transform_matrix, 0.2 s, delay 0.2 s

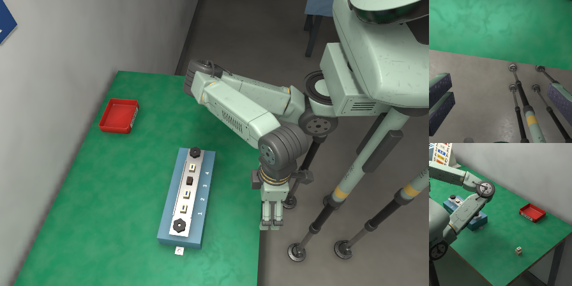R 409 283 160, 0 0 -100, 0 -100 0, 120. Base. Camera 529 598 857, 1 -58 -81, -100 1 -2
matrix: 1.000 0.000 0.000 0.409 0.000 -1.000 0.000 0.283 0.000 0.000 -1.000 0.160; gripper: 0.120
base: 0.000 0.000 0.000

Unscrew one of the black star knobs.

matrix: 0.952 -0.305 0.000 0.424 -0.305 -0.952 0.000 0.286 0.000 0.000 -1.000 0.159; gripper: 0.080
